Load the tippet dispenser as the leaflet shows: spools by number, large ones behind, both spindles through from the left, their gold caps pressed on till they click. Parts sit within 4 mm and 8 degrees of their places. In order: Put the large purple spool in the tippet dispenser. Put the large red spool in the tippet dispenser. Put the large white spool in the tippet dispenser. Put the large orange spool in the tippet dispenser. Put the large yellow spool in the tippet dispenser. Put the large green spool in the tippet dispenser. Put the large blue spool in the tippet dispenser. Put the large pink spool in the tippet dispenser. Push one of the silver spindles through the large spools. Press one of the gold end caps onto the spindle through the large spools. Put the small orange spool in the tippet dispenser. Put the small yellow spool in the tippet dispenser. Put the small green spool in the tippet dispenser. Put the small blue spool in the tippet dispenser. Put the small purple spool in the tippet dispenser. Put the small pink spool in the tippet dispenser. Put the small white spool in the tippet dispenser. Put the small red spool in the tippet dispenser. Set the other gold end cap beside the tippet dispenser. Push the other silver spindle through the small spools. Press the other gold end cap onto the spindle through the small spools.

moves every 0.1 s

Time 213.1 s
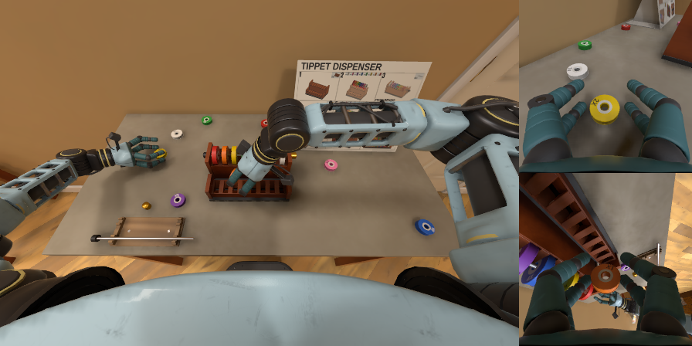C559 R487602306459591507459488410040t519472631i519528631m481528631r481472631e588551297 L403628352576538553557500418057t519537631i519464631m481464631r481537631e380572257 E500558

R483501507511484488500
R483502508511483488500
R483505508510483488500
R483508508509482488500m500493498r500506498
R485514507508483488500e464492506
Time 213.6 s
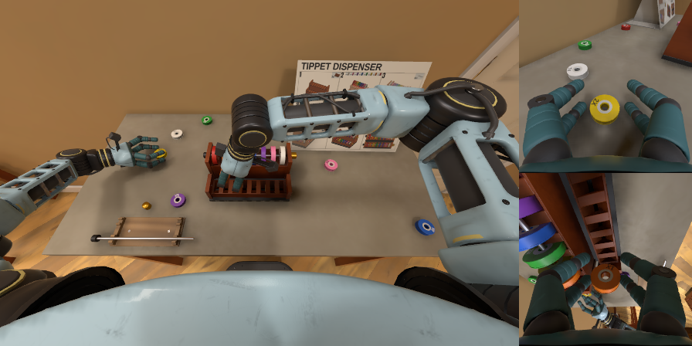C559 R480604310473596511483506402040t519472631i519528631m481528631r481472631e573547302 L404628352576538553557500418057t519537631i519464631m481464631r481537631e380572257 E500558

R487519507508482488500
R491522505507484489500r500507498
R496524502505487492500
R500523500503492495500
R501520498502496497500
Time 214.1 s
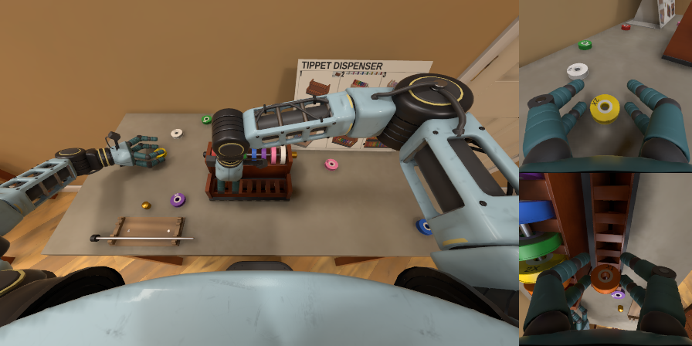C559 R477613312484598514503515401040t519472631i519528631m481528631r481472631e562547303 L404627352576538553557500418057t519537631i519464631m481464631r481537631e380572256 E500558

R501513499
Rr500507499
Rm500494499
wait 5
R502500499
Rm500493500
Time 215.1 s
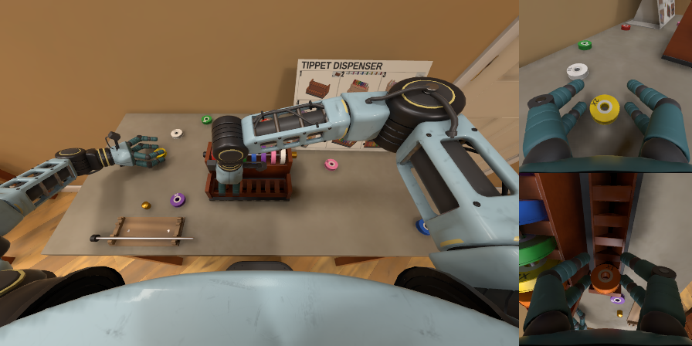C559 R477615312484598515504516401040t519472631i519528631m481528631r481472631e561548303 L404627352576538553557500418057t519537631i519464631m481464631r481537631e380572256 E500558

Rr500508500
R501499499
Rm500493499
Rr500507499
R500500498500500501500m500493498
R499502497r500507498
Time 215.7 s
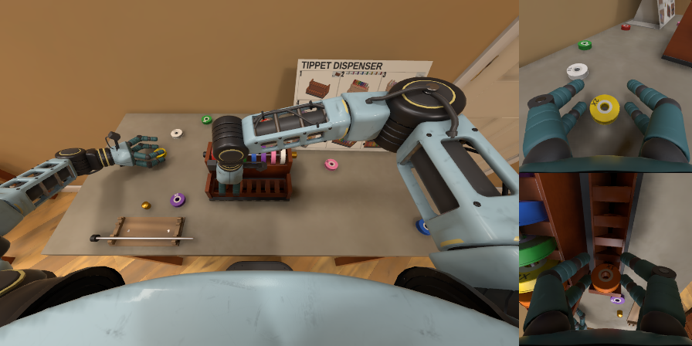C559 R477615312484598515504515401040t519472631i519528631m481528632r481472632e561548303 L404627352576538553557500418057t519537631i519464631m481464631r481537631e380572256 E500558

R498504497
R499505497
R500505498
R500505498
R501504499
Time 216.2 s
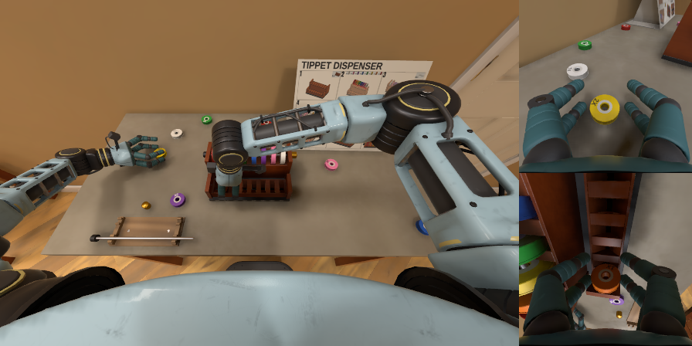C559 R476617311484598515504515401040t519472631i519528631m481528631r481472631e561549303 L404627352576538553557500418057t519537631i519464631m481464631r481537631e380572256 E500558

R501504499
R502504499
Rm500493498
Rr500506498
hold
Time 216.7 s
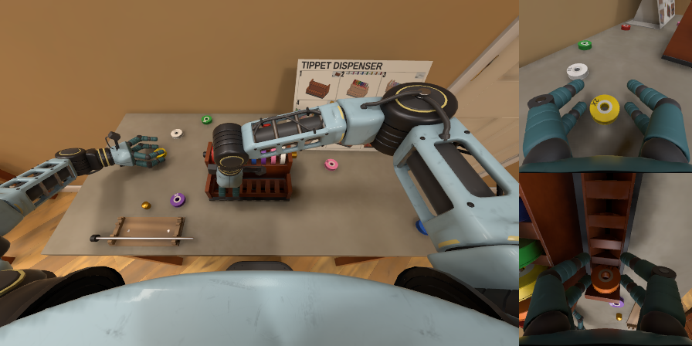C559 R477619311484598515504515401040t519472631i519528631m481528631r481472631e561550303 L404627352576538553557500418057t519537631i519464631m481464631r481537631e380572256 E500558

hold
R501499499500501500500m500493498
R501499499500501498500r500507498
R502500499500501497500
R502500499500501496500m500493499
R503499500500501496500
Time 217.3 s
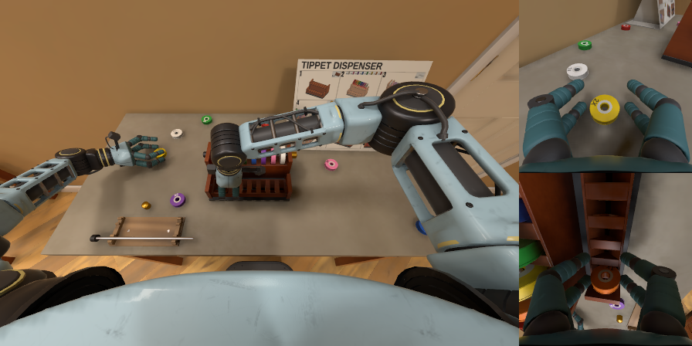C559 R477619311487598515503515401040t519472631i519528631m481528630r481472631e559550304 L404627352576538553557500418057t519537631i519464631m481464631r481537631e380572256 E500558

R503499500500501496500r500507499
R503499500500500495500
R502500499501500495500
R502499499501500495500m500493499
R502499499501501496500
